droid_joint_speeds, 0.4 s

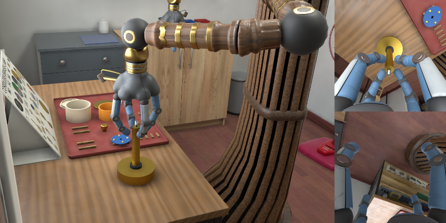R joints 105 105 -123 142 73 -58 -53, 297 -498 160, 0 0 -100, 0 100 0, 195, tips 0 -110 179, 109 0 179, 0 109 179, -109 0 179. L joints 89 81 -101 117 77 -84 140, 505 517 166, 0 0 -100, 37 -93 0, 38, tips 0 29 178, 29 0 179, 0 -29 179, -28 0 179. Torso joints 422. Base. Camera 520 1506 681, -10 -90 -42, -100 9 4

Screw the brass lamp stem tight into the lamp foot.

[0.00, 0.00, 0.00, 0.00, 0.00, 0.00, 0.00, 0.00, 0.000, 0.000, 0.000, 0.000, 0.000, 0.000, 0.000, 0.000, 0.000, 0.000, 0.000, 0.000, 0.02, -0.09, 0.06, 0.01, -0.06, -0.10, 0.90, 0.92, 0.000, -0.028, 0.002, -0.031, 0.000, -0.001, 0.000, 0.030, 0.000, 0.030, 0.000, 0.000, 0.000, 0.000, 0.000, 0.000]
